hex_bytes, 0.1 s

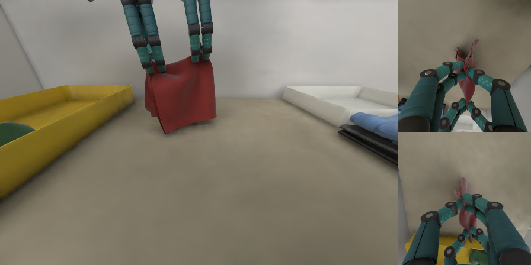R 1 -2 332, 13 99 3, 18 1 -98, 0, tips 0 -11 146, 12 4 146, -12 7 146. L -86 17 306, 14 99 4, -21 -1 98, 1, tips 0 12 144, 12 -10 145, -12 -3 146. Base. Head 0 29. Camera 159, 0 48 88, 100 0 0

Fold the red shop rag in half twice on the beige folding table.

7F77BB813800800800FFF80080080080080080080080080080984980E800800800FFF800800800800800800800800800800800800800800
